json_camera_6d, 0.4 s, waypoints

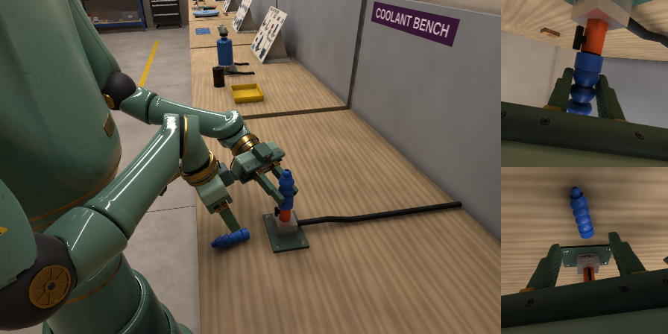R -47 99 664, 34 71 62, -38 -49 78, 62. L 74 56 678, 59 70 -39, 77 -36 52, 31. Base. Camera 1388, -3 -84 -54
{"right": {"position": [-0.047, 0.099, 0.664], "rotation": [-0.860, 0.500, -0.107, -0.384, -0.494, 0.780], "gripper": 0.062}, "left": {"position": [0.074, 0.056, 0.678], "rotation": [-0.225, 0.609, 0.760, 0.773, -0.363, 0.520], "gripper": 0.031}, "base": [0.000, 0.000, 0.000]}

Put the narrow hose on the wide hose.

{"right": {"position": [-0.049, 0.100, 0.663], "rotation": [-0.901, 0.383, -0.205, -0.386, -0.492, 0.780], "gripper": 0.062}, "left": {"position": [0.074, 0.060, 0.679], "rotation": [-0.230, 0.605, 0.762, 0.774, -0.360, 0.520], "gripper": 0.000}, "base": [0.000, 0.000, 0.000]}
